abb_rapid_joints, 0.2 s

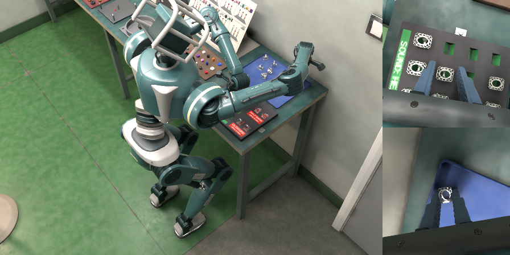R joints 101 27 -119 65 -71 64 88, 612 -194 22, 14 8 -99, -81 -56 -16, 20. L joints 109 -21 -109 93 -64 94 15, 261 -60 41, 1 51 -86, 100 0 1, 36. Torso joints 266. Base. Camera -522 -972 1343, 34 52 -78, 79 -61 -7
T_ROB_R: MoveAbsJ [101.3,26.8,-118.7,65.3,-70.6,64.2,88.4], vmax, fine, tool0;
T_ROB_R: g_MoveTo 20.3;
T_ROB_L: MoveAbsJ [108.8,-20.9,-109.4,93.1,-64.1,93.6,15.5], vmax, fine, tool0;
T_ROB_L: g_MoveTo 36.3;
Set_torso [265.8];
Set_base [0.0,0.0,0.0];

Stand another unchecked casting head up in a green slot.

T_ROB_R: MoveAbsJ [102.6,28.2,-117.0,65.6,-68.4,65.9,88.5], vmax, fine, tool0;
T_ROB_R: g_MoveTo 15.4;
T_ROB_L: MoveAbsJ [111.5,-18.8,-106.5,95.8,-64.2,93.5,15.7], vmax, fine, tool0;
Set_base [-0.2,-0.2,0.0];
